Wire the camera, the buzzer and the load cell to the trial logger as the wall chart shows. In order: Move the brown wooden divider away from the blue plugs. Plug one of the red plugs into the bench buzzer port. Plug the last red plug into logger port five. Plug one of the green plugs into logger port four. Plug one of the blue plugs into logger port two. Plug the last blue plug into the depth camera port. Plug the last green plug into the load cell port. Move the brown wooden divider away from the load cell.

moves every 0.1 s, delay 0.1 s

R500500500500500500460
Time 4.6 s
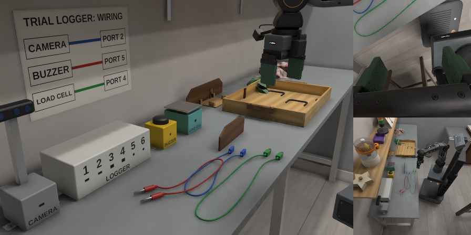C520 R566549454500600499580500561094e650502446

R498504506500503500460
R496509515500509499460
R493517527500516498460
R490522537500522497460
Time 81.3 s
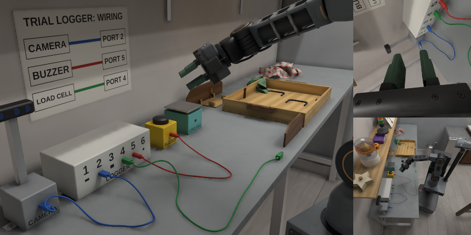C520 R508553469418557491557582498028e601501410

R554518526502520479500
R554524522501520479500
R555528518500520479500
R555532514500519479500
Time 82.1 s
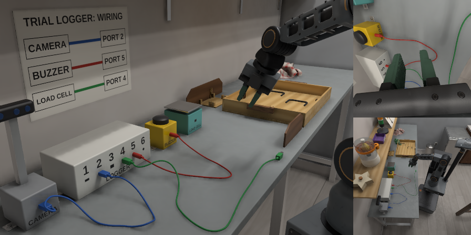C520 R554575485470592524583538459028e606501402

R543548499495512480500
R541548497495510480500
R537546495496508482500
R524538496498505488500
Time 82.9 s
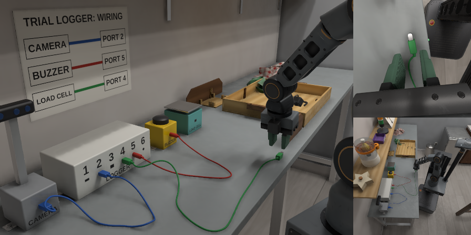C520 R579607483513597518579500439028e599502417

hold
R502503500502501496500
R505507499505502492500
R505512500509502490500
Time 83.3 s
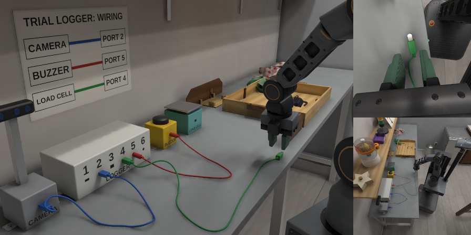C520 R579607483516597519579499439028e598502417

R504513501512501489500
R500512502513499491500
R496510502512498494500
R496512501508499497500
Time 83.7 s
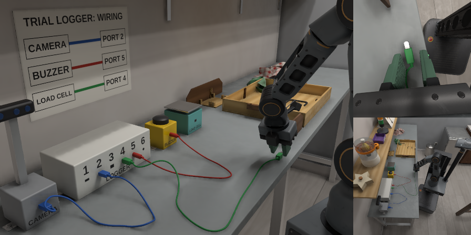C520 R581612483528591531578497437028e594503421

R498513501504499499500
R500509500
hold
hold
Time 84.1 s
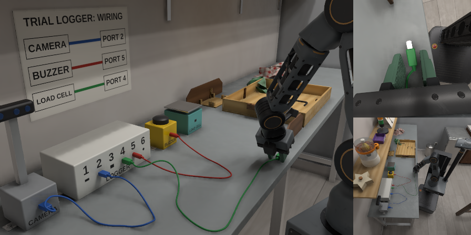C520 R579617484531586541579500439028e591504424

R500500500500500500472
hold
hold
hold
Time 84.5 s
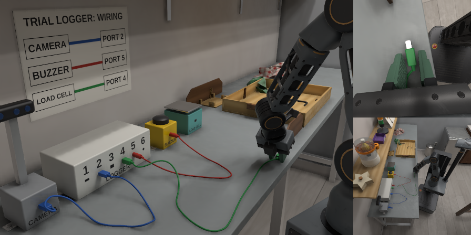C520 R580617484531586541579500439019e591504424

hold
hold
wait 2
R500488501
R497477503498500499500
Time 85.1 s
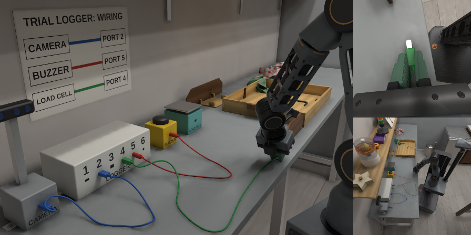C520 R580617484531586541579500439013e591504424

R486475507492500499500
R472480512484499498500
R461485515477498501500
R457487514474497507500
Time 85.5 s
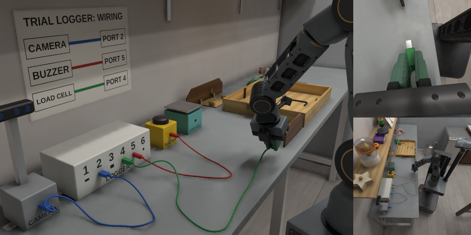C520 R574608487533589531579492440013e592504422

R456488514472495513500
R456489515472493519500
R458489516474491524500
R463489516477490528500
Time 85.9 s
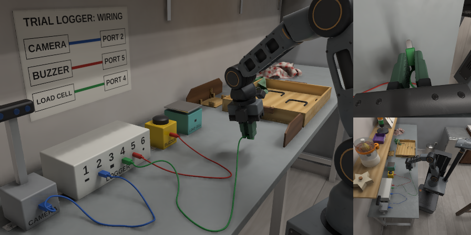C520 R555602493516599495586483451013e585508434

R470489520481490531500
R477489525484491533500
R484488529488493535500
R489488531491494536500
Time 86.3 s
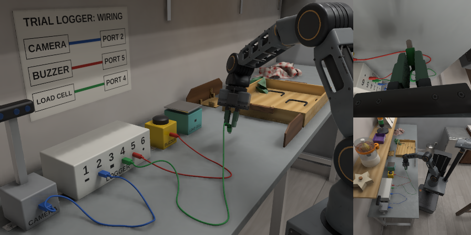C520 R542597501478591466594510466013e584516448

R492488531495494537500
R492487531499494538500
R493487531503495538500
R494488530506496537500
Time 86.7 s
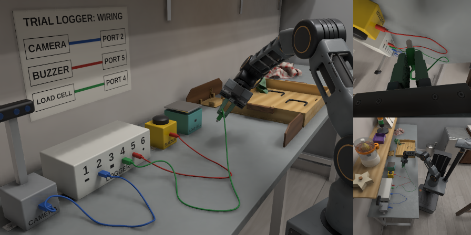C520 R537592514439564454579556473013e588525461

R495488530509497537500
R496489529511498536500
R496493527512499533500
R495498525511500528500
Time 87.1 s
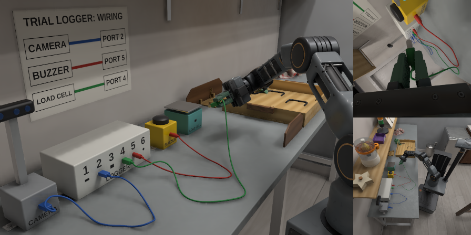C520 R534586526416530456540591486013e591537472

R491508519507501517500
R489515512503501507500
R492513506
hold
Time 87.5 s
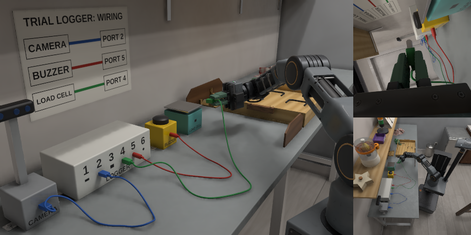C520 R530588535410510458513599497013e590550478

R500501500500500500500
hold
hold
hold
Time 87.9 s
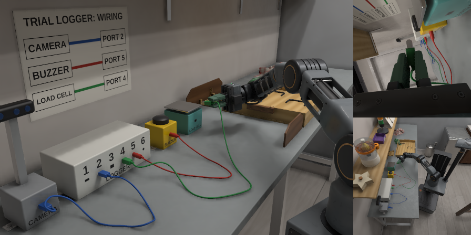C520 R530589535410510458512599497013e590552479

R498511500
R495522501
R493531501
R493532501
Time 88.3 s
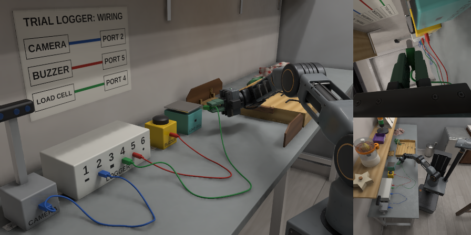C520 R528595535410510458513599497013e589555480

R494530500
R495524499
R497513499
hold
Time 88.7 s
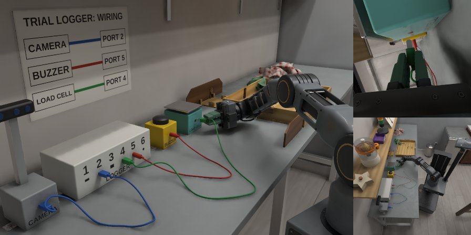C520 R526607535410510458512599497013e587563482

R500500500
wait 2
R499499501
R497499502
R497499502
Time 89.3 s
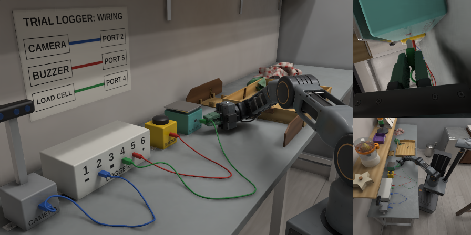C520 R526607536410510458513599497013e587564482

R497499502
R497500502
R497501502
R497501502
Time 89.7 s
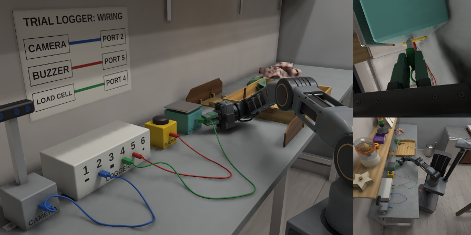C520 R524607537410510458513599497013e586566482

R497500502
R496500503
R495499503
R494499504
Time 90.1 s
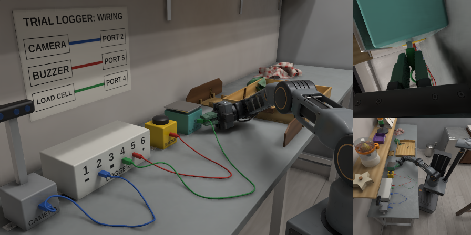C520 R523607537410511457513599497013e586568482

R493499505
R492498506
R491498506
R490498507
